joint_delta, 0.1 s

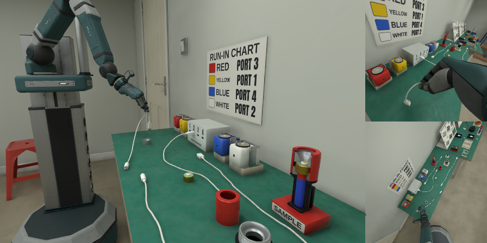R joints -53 41 120 -27 43, 374 466 927, -16 47 -87, 94 33 0, 0, tips 16 40 124, 18 50 125, 7 45 63. Torso joints 707. Base. Camera 1272 363 1060, -94 28 -21, 29 96 -1

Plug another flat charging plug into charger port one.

R473498544453518500t501516494i501486494m500499501 B500500500
